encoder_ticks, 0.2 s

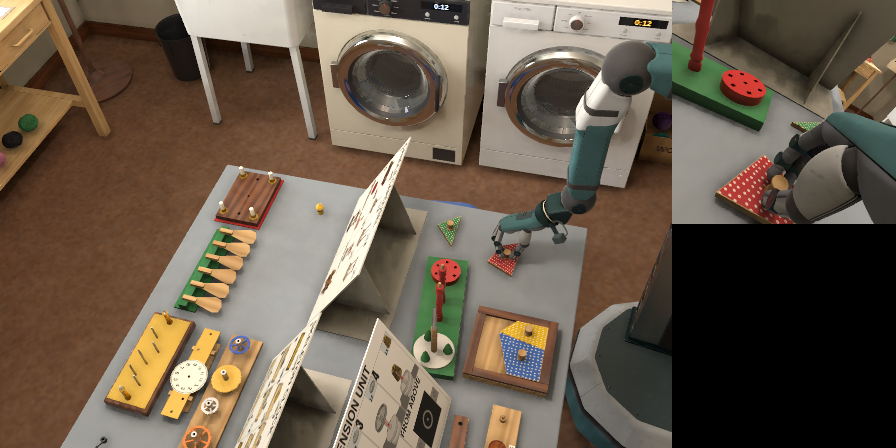R joints 76 76 104 -43 19, 208 -487 830, 22 -6 -97, -2 -100 6, 9, tips 15 36 124, 24 59 125, 7 60 125. Torso joints 851. Base. Camera 1280 -290 2218, -55 -35 -76, -43 90 -10
2913,2916,3235,1564,2266,9,15,36,124,24,59,125,7,60,125,851,0,0,2048

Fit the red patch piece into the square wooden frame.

2904,2875,3265,1576,2255,0,15,39,123,24,58,124,6,58,124,851,0,0,2048
